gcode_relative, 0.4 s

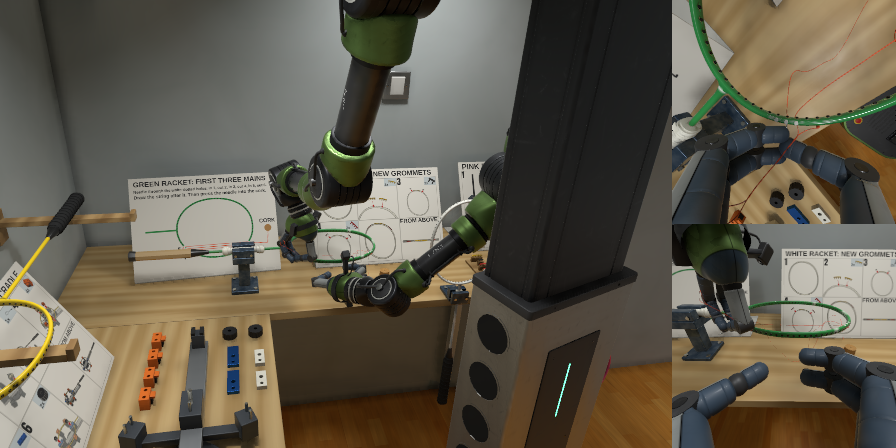R 414 97 911, 92 -30 -24, -28 -95 10, 29, tips 0 -23 130, 12 22 131, -12 22 131. L 534 157 898, 19 8 -98, -87 -44 -21, 0, tips 0 4 128, 12 -4 131, -12 -4 130. Base. Camera -555 660 1561, 79 -45 -42, -49 -87 3

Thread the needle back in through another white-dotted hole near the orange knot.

T1 G91 G1 X0.0 Y0.0 Z0.0 A0.0 B0.0 C0.0 S28.9
